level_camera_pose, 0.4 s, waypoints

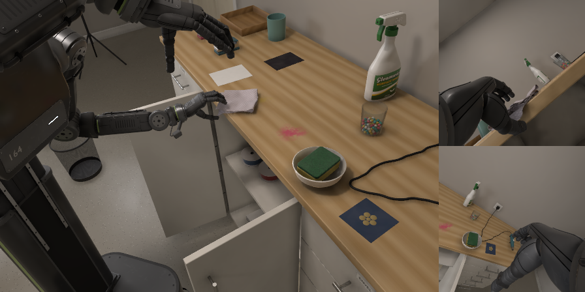R -66 259 538, 17 98 2, 98 -17 9, 81, tips 13 -10 103, 18 89 104, 3 90 105, -11 90 102, -24 88 86. L -84 673 992, 82 53 22, -51 85 -14, 50, tips 13 -8 104, 18 -70 105, 3 -71 105, -11 -71 102, -23 -72 92. Camera 1562, -8 64 76, 99 13 0
R483565384517598502598483509081t500500500i500500500m500500500r500500500l500500500 L479668498582553522449585486050t500500500i500500500m500500500r500500500l500500500

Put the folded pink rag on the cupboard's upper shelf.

R483565384517598501598483509081 L483667500582553522449585486042t500496500i500502500m500501500r500502500l500502500
